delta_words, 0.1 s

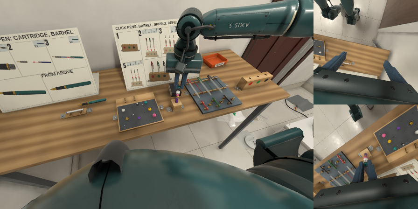R 86 332 368, 0 100 0, -100 0 5, 12. L -428 190 93, 0 100 0, -96 0 -28, 110. Base. Head -16 51. Camera 477, 0 77 63, 100 0 0

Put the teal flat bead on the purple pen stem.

R down 6 tipaway 0 close 11 B500500500
